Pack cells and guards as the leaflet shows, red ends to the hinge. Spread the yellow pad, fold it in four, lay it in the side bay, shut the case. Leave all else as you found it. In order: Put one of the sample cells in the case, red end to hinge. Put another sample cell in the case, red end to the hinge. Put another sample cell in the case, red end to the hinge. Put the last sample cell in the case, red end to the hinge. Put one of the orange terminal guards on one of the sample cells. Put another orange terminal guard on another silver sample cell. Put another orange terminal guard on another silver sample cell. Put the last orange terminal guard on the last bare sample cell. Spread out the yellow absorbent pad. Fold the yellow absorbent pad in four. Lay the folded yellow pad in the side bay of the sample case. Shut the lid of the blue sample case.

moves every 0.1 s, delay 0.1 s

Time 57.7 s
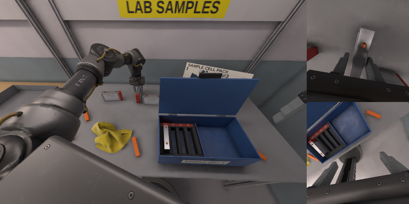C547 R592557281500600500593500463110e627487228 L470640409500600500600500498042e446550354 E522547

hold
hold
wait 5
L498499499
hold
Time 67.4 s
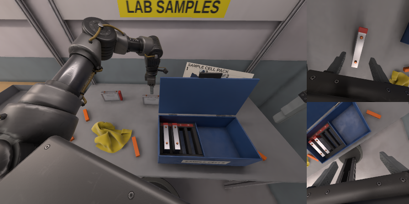C547 R592557281500600500593500463110e627487228 L498620389500600500492500400062e453530350 E522547

hold
hold
L501500500
L501500500
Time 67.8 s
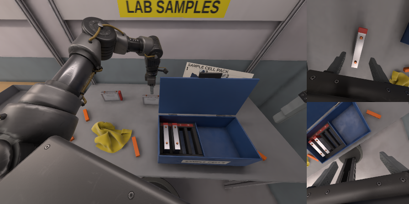C547 R592557281500600500593500463110e627487228 L498620389500600500492500400062e453530350 E522547

hold
hold
L500512500500499500500
L500526500500498500484
L499536501
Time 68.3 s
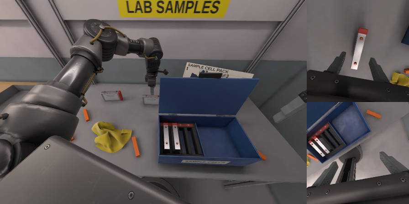C547 R592557281500600500593500463110e627487228 L498623389500600500493500400062e453531351 E522547

L498539502
L499532501
L499523499
L500511499
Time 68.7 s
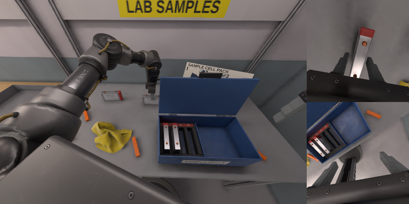C547 R592557281500600500593500463110e627487228 L498638389500600500493500400046e455541352 E522547

hold
L500500500
L500500500500500500466
hold
hold
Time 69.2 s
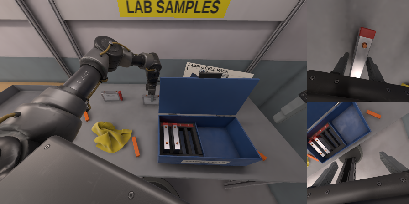C547 R592557281500600500593500463110e627487228 L498640389500600500493500400046e455543352 E522547

hold
hold
hold
hold
hold
